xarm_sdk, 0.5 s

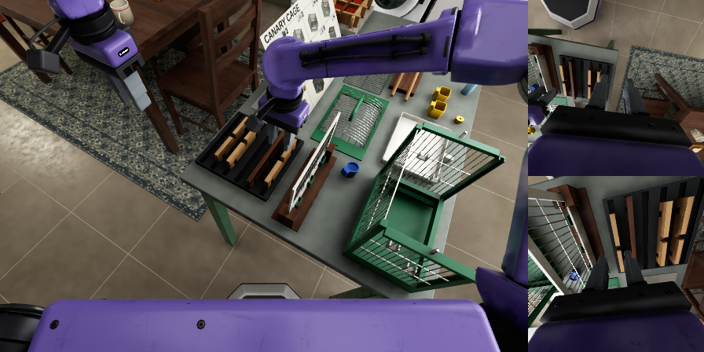R 487 -40 160, -1 -1 -100, 52 86 -1, 30. L 472 242 308, 0 0 -100, 52 85 0, 30. Base. Head 0 60. Camera 117 0 633, 50 0 -87, 0 -100 0
right.set_servo_cartesian([486.7, -40.2, 159.7, -179.6, -0.1, 148.8])
right.set_gripper_position(273)
left.set_servo_cartesian([471.7, 241.8, 307.7, -179.8, -0.1, 148.5])
left.set_gripper_position(273)
base.move(0.0, 0.0, 0.0)
head.move(0.0, 60.2)

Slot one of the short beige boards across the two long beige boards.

right.set_servo_cartesian([487.8, -37.7, 95.5, -180.0, 0.1, 148.8])
left.set_servo_cartesian([471.6, 241.7, 307.4, -179.8, -0.1, 148.5])
